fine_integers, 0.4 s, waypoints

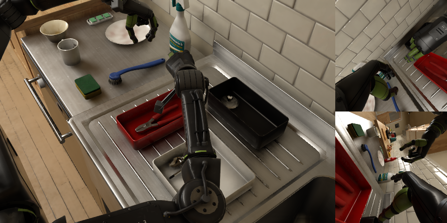R 615 112 1031, 61 25 -75, -3 96 29, 96, tips 15 -12 123, 24 105 124, 6 106 125, -10 40 66, -21 39 60. L 557 262 1104, -1 0 -100, -98 20 1, 28, tips 16 -25 124, 24 -68 125, 6 -68 125, -10 -40 66, -21 -39 60. Camera 143 -501 1688, 38 57 -73, 83 -56 -2
61512,11213,103146,813,24543,3773,9600,1509,-1228,12299,2375,10540,12434,591,10615,12531,-995,4026,6625,-2110,3895,5958,55738,26204,110424,19809,-24265,-148,2801,1554,-2517,12438,2405,-6819,12530,598,-6818,12511,-973,-4008,6592,-2132,-3948,5967

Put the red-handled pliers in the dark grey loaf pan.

55466,10746,100992,1406,29130,2033,9600,1493,-1193,12310,2312,10563,12425,594,10617,12531,-1010,4028,6659,-2162,3912,6010,55731,26228,110426,19812,-24270,-155,2794,1542,-2533,12436,2409,-6822,12528,622,-6845,12560,-976,-4002,6584,-2114,-3949,5979
